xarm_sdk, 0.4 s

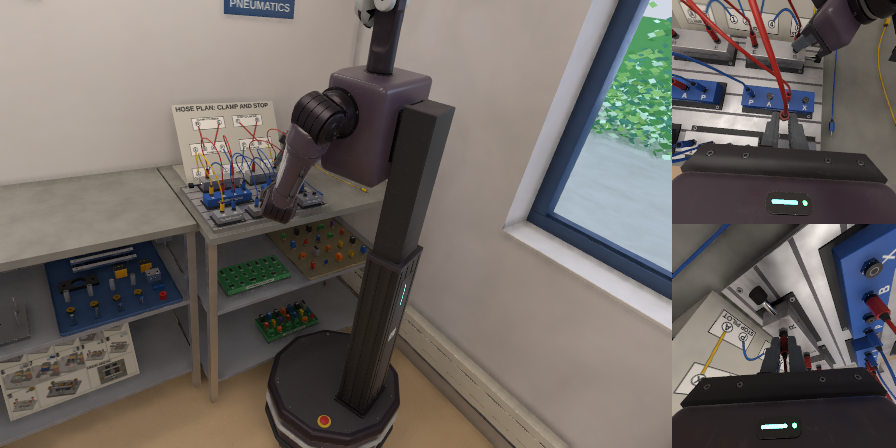R 536 -201 932, 36 33 -87, -68 73 0, 11. L 376 -119 984, 54 -19 -82, -33 -95 0, 12. Base. Camera -481 1031 1612, 43 -75 -51, -82 -56 14
right.set_servo_cartesian([536.1, -200.9, 931.6, 179.9, 29.2, -137.1])
right.set_gripper_position(85)
left.set_servo_cartesian([376.3, -119.4, 983.7, -179.9, -35.0, -19.0])
left.set_gripper_position(95)
base.move(0.0, 0.0, 0.0)

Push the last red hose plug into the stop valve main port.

right.set_servo_cartesian([535.9, -201.7, 923.7, 179.9, 29.1, -137.1])
right.set_gripper_position(3)
left.set_servo_cartesian([376.7, -119.4, 983.5, -179.9, -35.0, -19.0])
left.set_gripper_position(1)
